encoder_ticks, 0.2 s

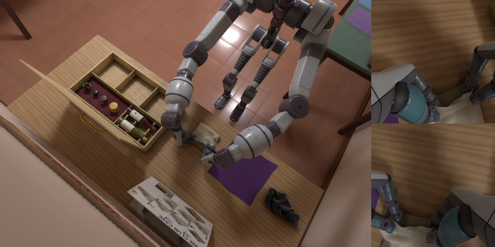R joints 84 9 -46 44 66 -93 42, 839 -4 858, -68 44 -58, 64 -1 -76, 0, tips 21 49 154, 29 66 156, 5 62 155. L joints 94 21 -77 45 96 -84 37, 836 100 858, -70 -41 -58, -64 1 77, 0, tips 21 -47 155, 31 -65 156, 6 -61 155. Torso joints 480. Base. Camera 1327 168 2197, -37 -18 -91, -59 81 8
3008,2153,1521,2545,2795,988,2524,0,21,49,154,29,66,156,5,62,155,3119,2288,1169,2562,3135,1094,2471,0,21,-47,155,31,-65,156,6,-61,155,480,0,0,2048

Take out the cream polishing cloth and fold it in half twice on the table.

3014,2146,1520,2528,2794,992,2517,0,23,73,145,28,48,149,6,55,151,3121,2283,1170,2548,3135,1092,2461,0,24,-74,145,29,-48,149,6,-54,150,480,0,0,2048
